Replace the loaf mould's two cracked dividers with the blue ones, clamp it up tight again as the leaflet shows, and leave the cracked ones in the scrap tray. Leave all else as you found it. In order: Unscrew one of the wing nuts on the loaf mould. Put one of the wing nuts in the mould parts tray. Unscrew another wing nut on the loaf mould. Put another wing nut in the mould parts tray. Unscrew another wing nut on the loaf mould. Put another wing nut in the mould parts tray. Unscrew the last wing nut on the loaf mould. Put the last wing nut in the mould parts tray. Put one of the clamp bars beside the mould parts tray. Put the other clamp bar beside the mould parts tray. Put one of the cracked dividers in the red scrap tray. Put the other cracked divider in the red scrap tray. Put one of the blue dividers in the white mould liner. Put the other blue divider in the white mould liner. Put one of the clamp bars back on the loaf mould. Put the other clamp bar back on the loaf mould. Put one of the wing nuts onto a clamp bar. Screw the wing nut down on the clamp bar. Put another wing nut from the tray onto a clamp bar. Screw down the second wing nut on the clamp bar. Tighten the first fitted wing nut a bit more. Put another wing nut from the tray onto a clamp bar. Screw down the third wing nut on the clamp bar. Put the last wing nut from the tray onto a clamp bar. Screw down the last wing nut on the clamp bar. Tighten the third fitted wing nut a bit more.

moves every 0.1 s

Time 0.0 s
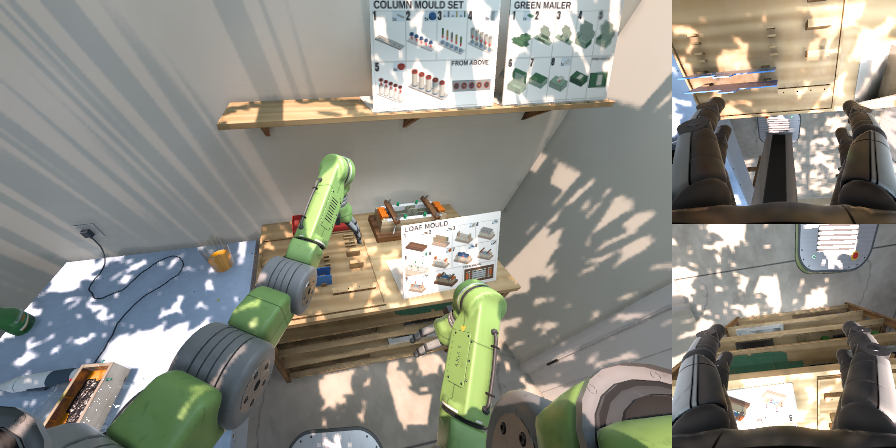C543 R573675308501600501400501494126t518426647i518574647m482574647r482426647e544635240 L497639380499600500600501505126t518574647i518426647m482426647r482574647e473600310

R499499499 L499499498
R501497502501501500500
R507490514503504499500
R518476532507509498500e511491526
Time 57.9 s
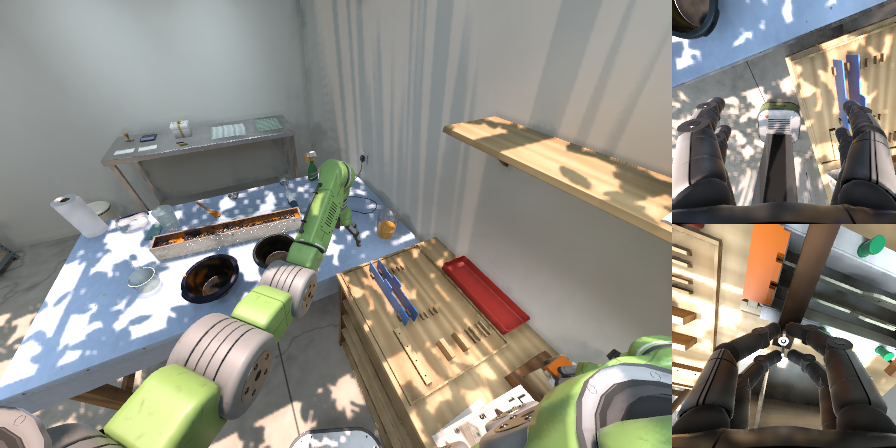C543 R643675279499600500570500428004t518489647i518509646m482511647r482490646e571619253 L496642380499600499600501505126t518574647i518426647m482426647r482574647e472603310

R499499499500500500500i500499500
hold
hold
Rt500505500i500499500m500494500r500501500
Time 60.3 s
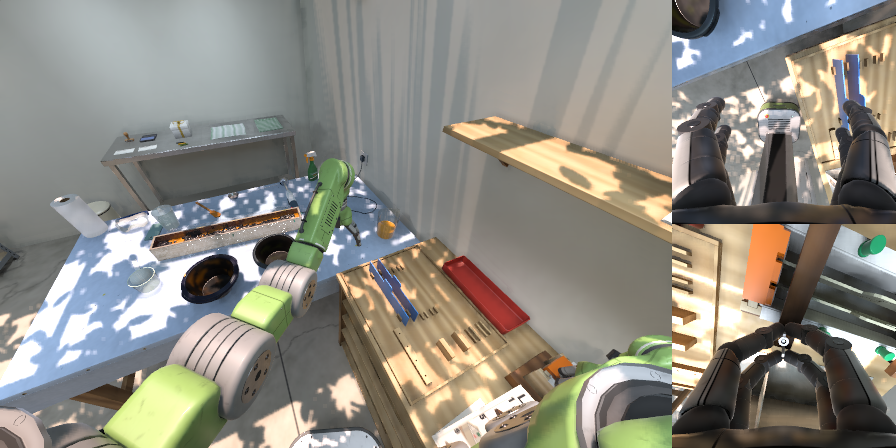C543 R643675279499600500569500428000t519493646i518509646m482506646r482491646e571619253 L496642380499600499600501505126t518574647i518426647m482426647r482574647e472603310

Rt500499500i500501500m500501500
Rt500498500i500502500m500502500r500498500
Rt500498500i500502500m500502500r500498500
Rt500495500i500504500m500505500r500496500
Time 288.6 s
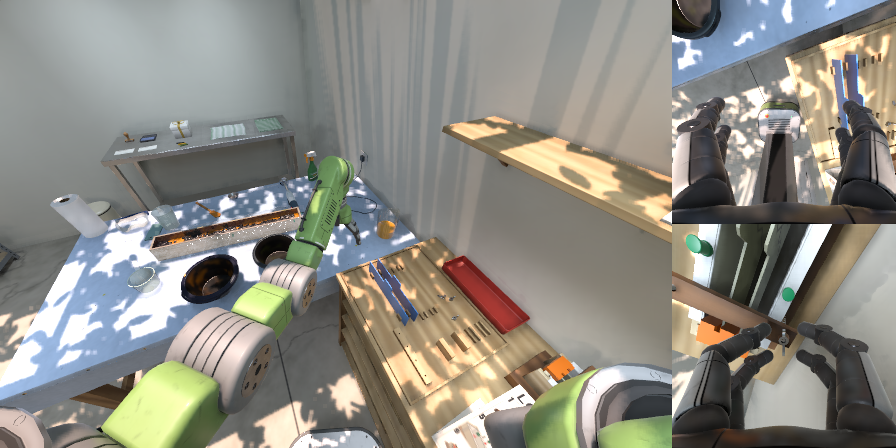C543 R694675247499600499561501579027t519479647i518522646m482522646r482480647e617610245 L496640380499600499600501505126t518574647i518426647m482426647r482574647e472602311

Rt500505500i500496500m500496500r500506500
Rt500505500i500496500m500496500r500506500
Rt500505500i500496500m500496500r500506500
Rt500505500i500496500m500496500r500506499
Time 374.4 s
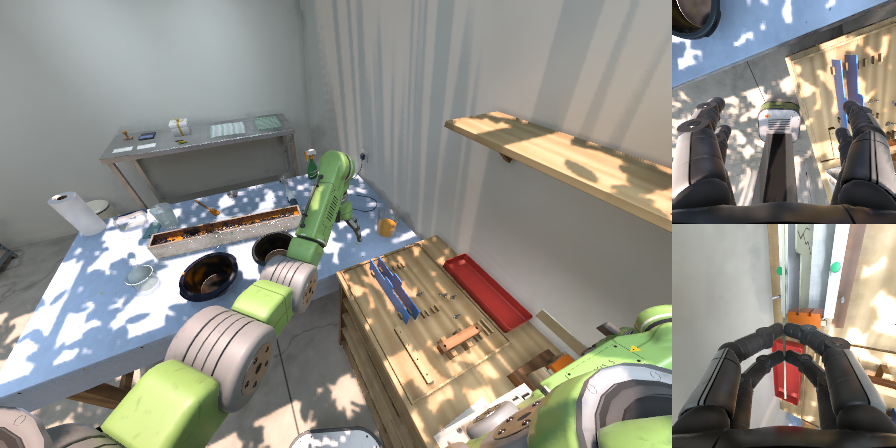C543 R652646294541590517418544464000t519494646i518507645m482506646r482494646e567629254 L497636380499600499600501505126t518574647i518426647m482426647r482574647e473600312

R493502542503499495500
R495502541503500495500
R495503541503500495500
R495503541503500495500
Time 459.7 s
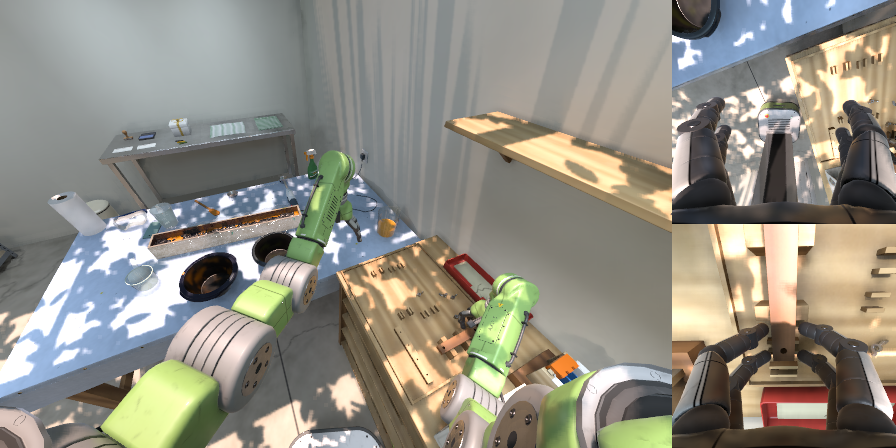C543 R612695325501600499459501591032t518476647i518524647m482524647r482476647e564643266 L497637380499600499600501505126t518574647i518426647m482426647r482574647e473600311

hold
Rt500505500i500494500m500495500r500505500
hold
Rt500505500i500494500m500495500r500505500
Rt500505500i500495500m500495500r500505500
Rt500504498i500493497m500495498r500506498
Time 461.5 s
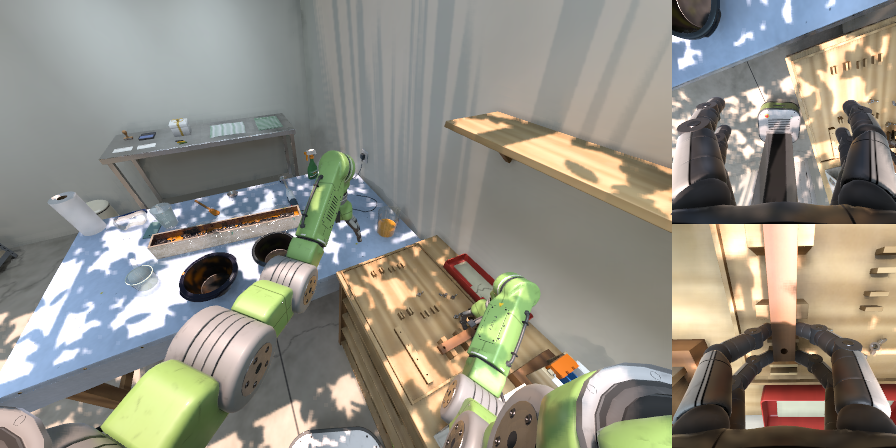C543 R613694325501600499459501591020t518482646i518518646m482518646r482482646e564643266 L497637380499600499600501505126t518574647i518426647m482426647r482574647e473600311

R499491499
R498489499
R499487499
R499482499
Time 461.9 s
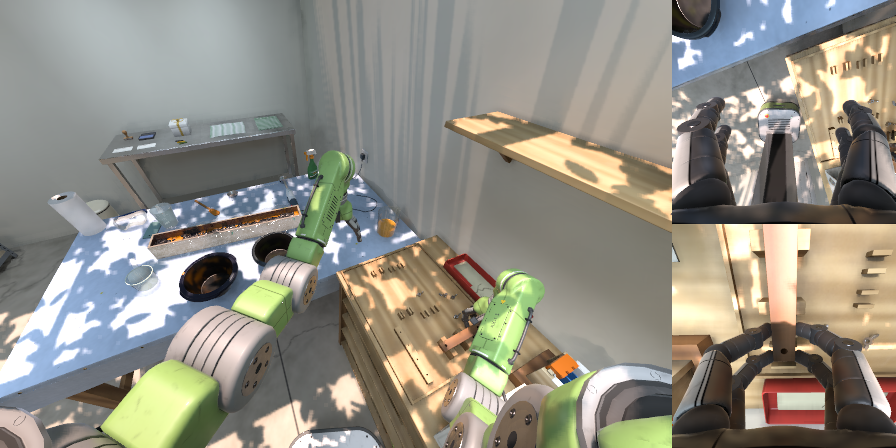C543 R613689325501600500459501591020t518482646i518518646m482518646r482482646e564642267 L497637380499600499600501505126t518574647i518426647m482426647r482574647e473600311

R499476498
R502469498
R507465497
R519467494e514478508
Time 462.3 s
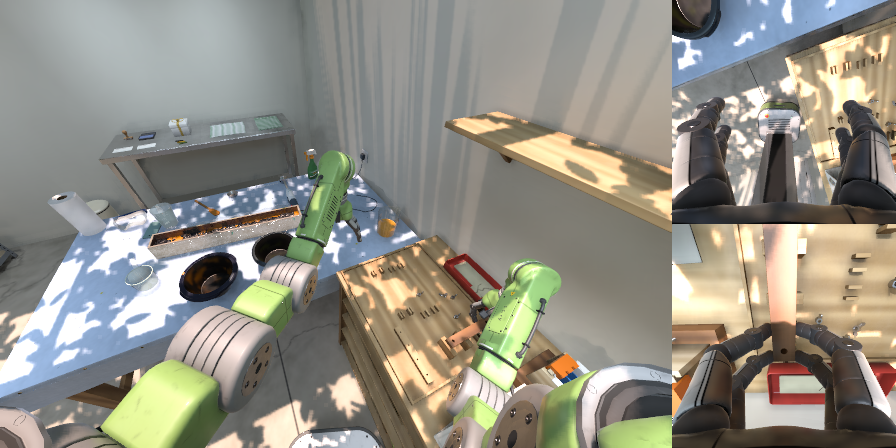C543 R615677324501600500459500591020t518482646i518518646m482518646r482482646e566638268 L497637380499600499600501505126t518574647i518426647m482426647r482574647e473600311

R532470490e519472507 Le500500501
R540475486
R542481483
R542484484
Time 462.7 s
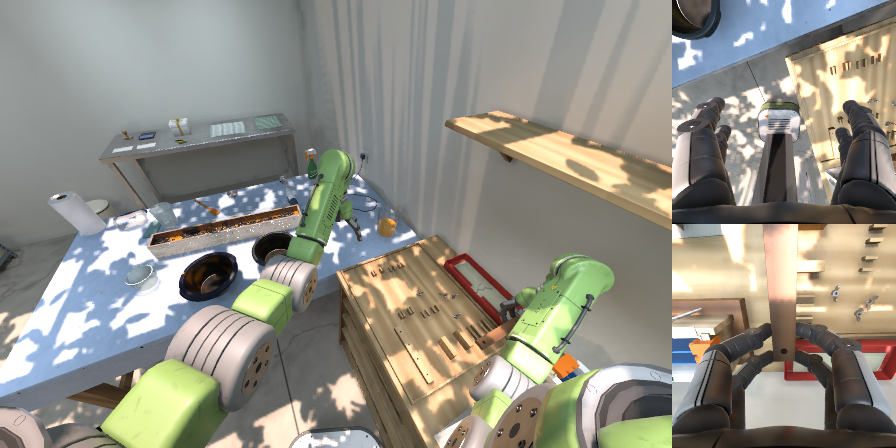C543 R629667320500600500459500591020t518482646i518518646m482518646r482482646e575628270 L497636380499600500600501505126t518574647i518426647m482426647r482574647e473600311

R540490482
R540492480
R541493478
R540495477
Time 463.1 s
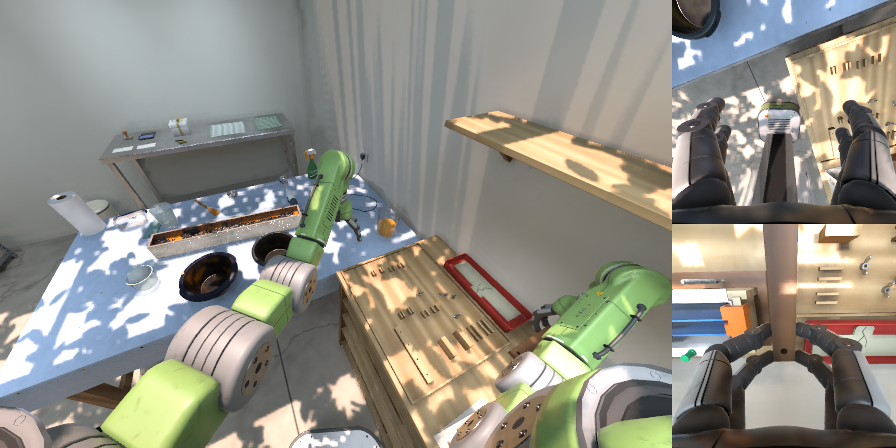C543 R649664311500600499459501591020t518482646i518518646m482518646r482482646e586623271 L496636380499600499600501505126t518574647i518426647m482426647r482574647e473600311

R538496475
R538497473
R538499471
R535502470
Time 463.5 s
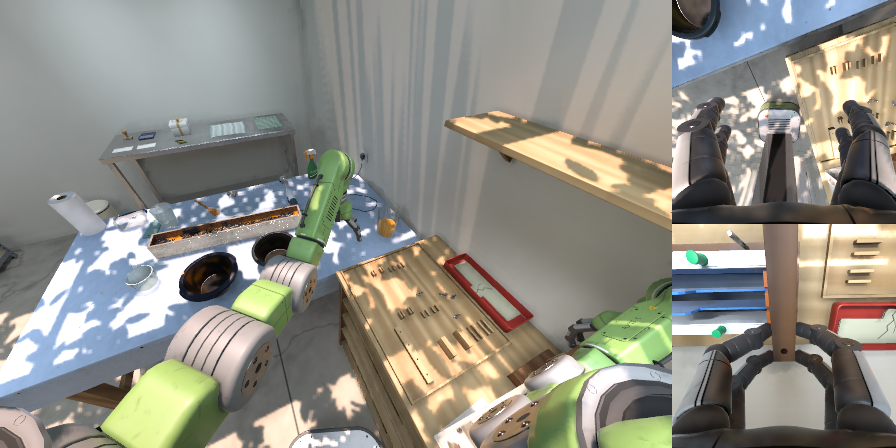C543 R665664300500600499459501591020t518482646i518518646m482518646r482482646e596619268 L496636380499600499600501505126t518574647i518426647m482426647r482574647e473600311

R530505470
R519509476
R509511484
R502508491
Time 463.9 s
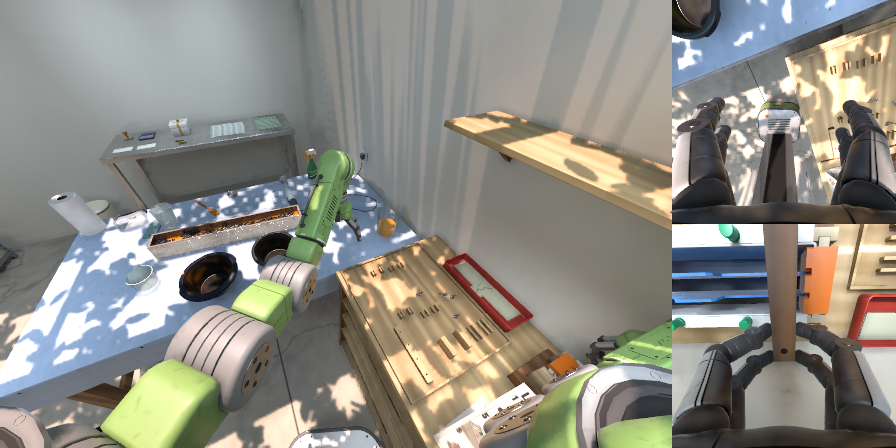C543 R673668292500600500459500591020t518482646i518518646m482518646r482482646e602618265 L496636380499600499600501505126t518574647i518426647m482426647r482574647e472600312

hold
hold
hold
hold
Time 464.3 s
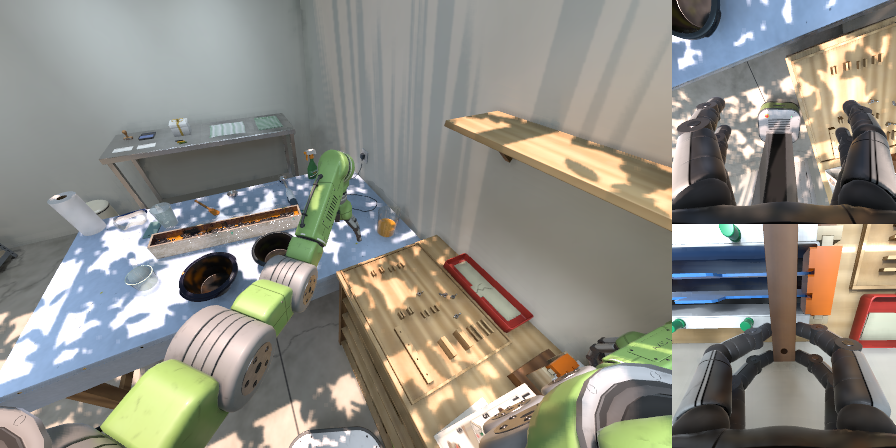C543 R673669291501600499459501591020t518482646i518518646m482518646r482482646e602618264 L496636380499600499600501505126t518574647i518426647m482426647r482574647e473600311

R498500499
R497500498
R497501498
R498501498
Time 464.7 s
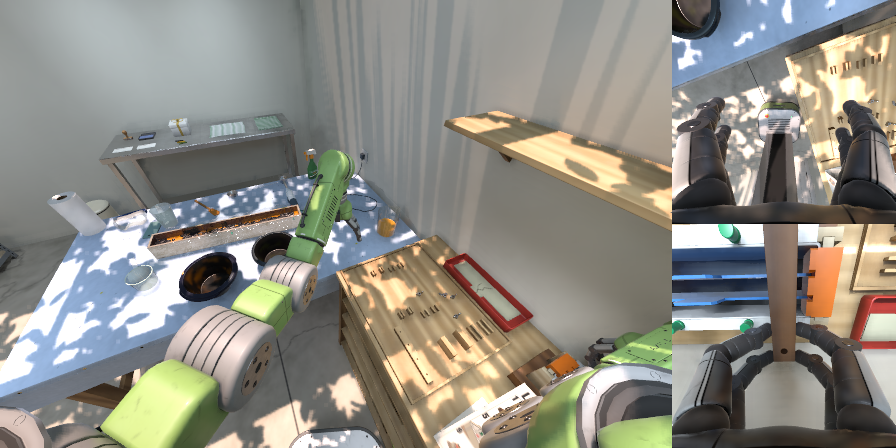C543 R673670291501600499459501591020t518482646i518518646m482518646r482482646e601619264 L496636380499600499600501505126t518574647i518426647m482426647r482574647e472600312

R499501499
R499501499
R499501499
R498502499
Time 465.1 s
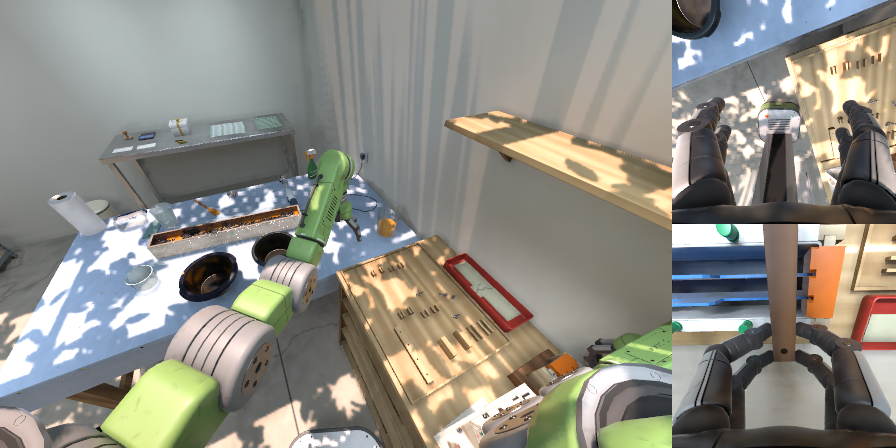C543 R673671291501600499459501591020t518482646i518518646m482518646r482482646e601619264 L496636380499600499600501505126t518574647i518426647m482426647r482574647e472600311

R499501499
R499502498
R499502498
R499503499
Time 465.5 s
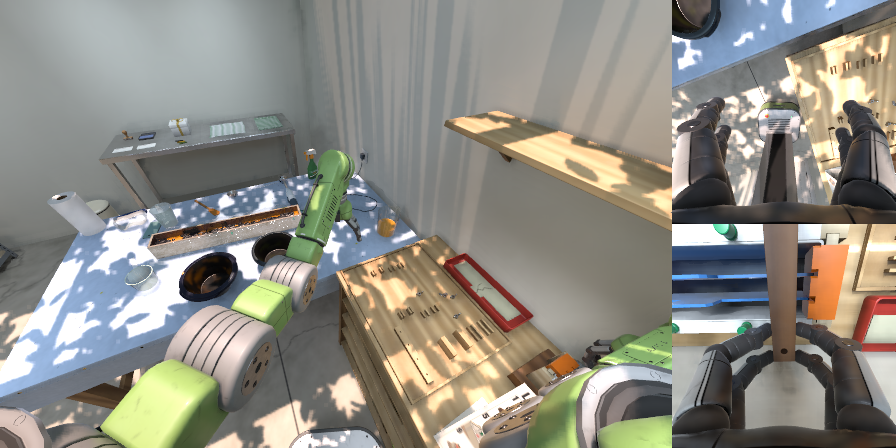C543 R673672291501600499459501591020t518482646i518518646m482518646r482482646e601620264 L496636380499600499600501505126t518574647i518426647m482426647r482574647e472600312

R499503499
R498503499
R498504499
R499504499
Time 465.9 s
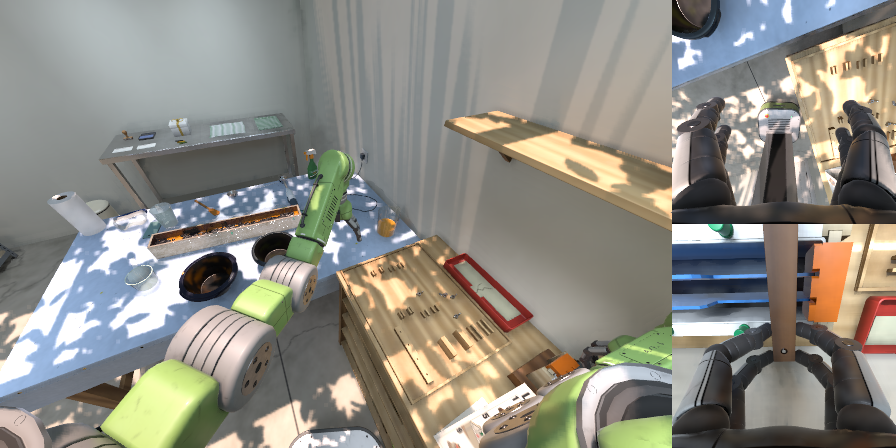C543 R673674291501600499459501591020t518482646i518518646m482518646r482482646e601620264 L496636380499600499600501505126t518574647i518426647m482426647r482574647e472600312

R499503499
R499503499
hold
R499501498
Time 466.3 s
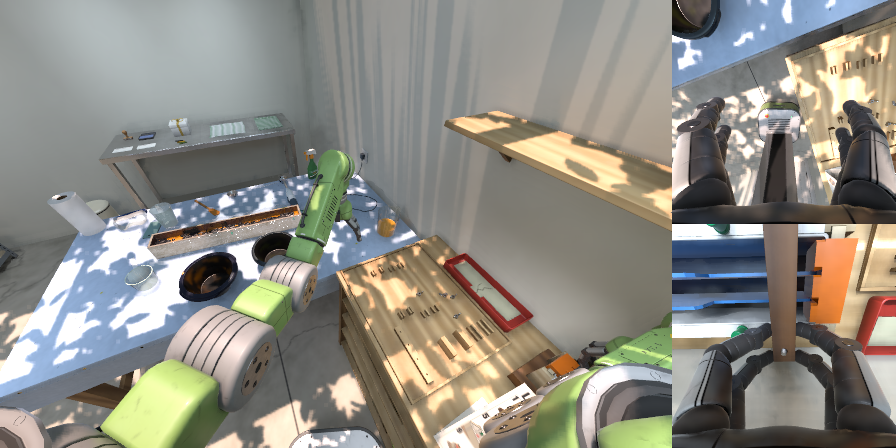C543 R673676291501600499459501591020t518482646i518518646m482518646r482482646e601621264 L496636380499600499600501505126t518574647i518426647m482426647r482574647e472600312

R499501498
hold
R498500499
R498500499
R498501499
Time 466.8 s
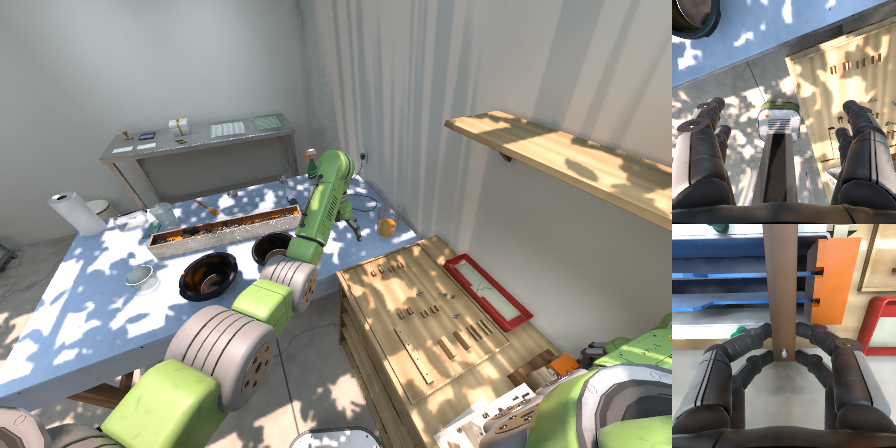C543 R673677291501600500459501591020t518482646i518518646m482518646r482482646e600621264 L496636380499600499600501505126t518574647i518426647m482426647r482574647e473600312

hold
R499499499
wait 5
Rt500514494i500479492m500481493r500520492
Rt500506498i500492497m500492498r500508497
Rt500499500i500501500m500501500r500499500
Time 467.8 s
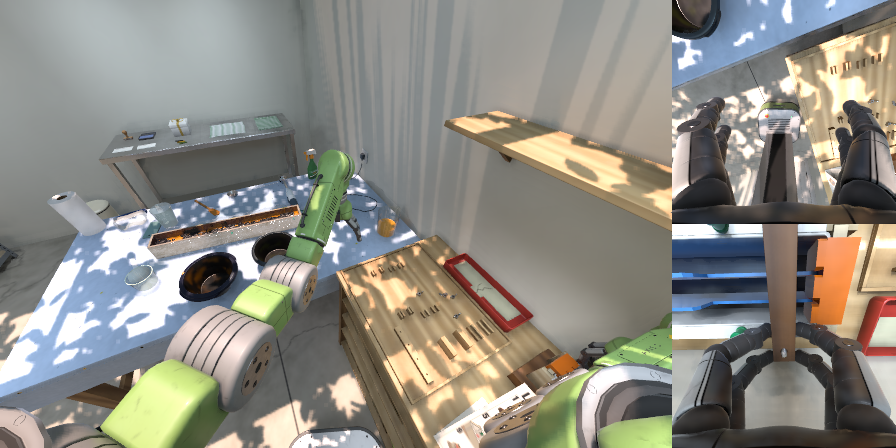C543 R673677291501600499459501591021t518482646i518518646m482518646r482482646e601621264 L496636380499600499600501505126t518574647i518426647m482426647r482574647e473600312

Rt500499500i500501500m500501500r500499500
Rt500498500i500502500m500502500r500499500
Rt500498500i500502500m500502500r500499500
hold
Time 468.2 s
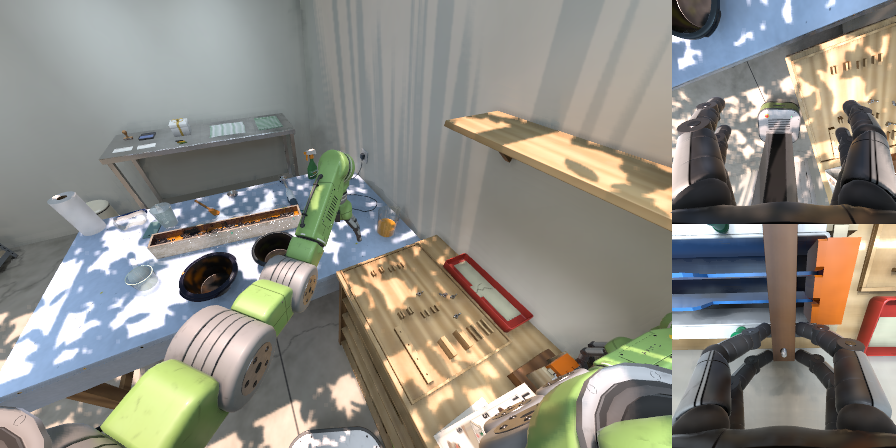C543 R673677291501600499459501591025t518479646i518520646m482521646r482479647e601621264 L496636380499600499600501505126t518574647i518426647m482426647r482574647e473600312

hold
hold
R499496498i500502501
R499493498i500502501m500499500
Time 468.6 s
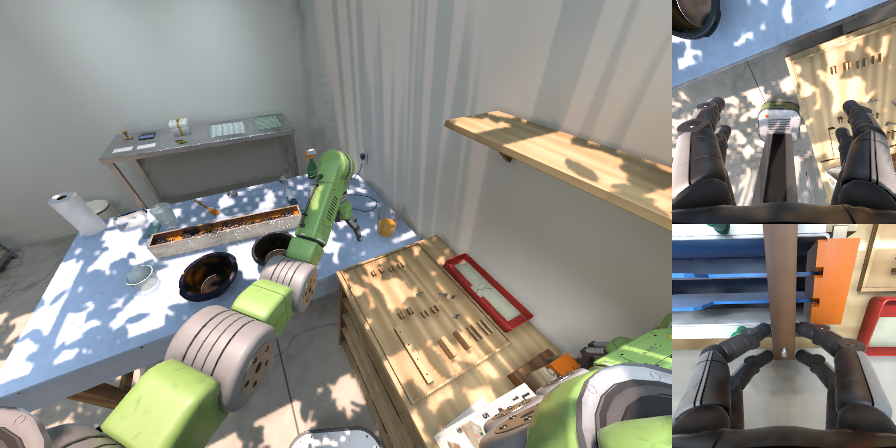C543 R673676291501600499459501591027t518478646i518521647m482521646r482479647e601621264 L496636380499600499600501505126t518574647i518426647m482426647r482574647e472600312

R499489499i500502500m500500499r500499500
R498485499m500501500
R498479500t500499500
R497476503r500499500
